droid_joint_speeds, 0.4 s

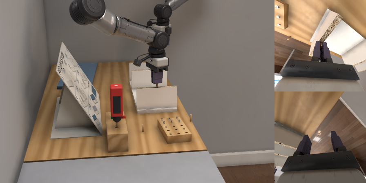R joints 1 54 -74 117 15 -64 72, 140 -251 939, 1 0 -100, 3 -100 0, 60. L joints -19 42 -99 105 -27 -68 -6, -163 189 921, 0 0 -100, 92 -40 0, 6. Torso joints 745. Base. Camera -1131 1452 1477, 61 -71 -36, -76 -65 -1

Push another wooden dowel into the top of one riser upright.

[0.00, 0.00, 0.00, 0.00, 0.00, 0.00, 0.00, 0.36, 0.01, -0.03, 0.01, -0.08, 0.01, 0.05, 0.01, 1.00, -0.001, 0.000, 0.000, 0.000]
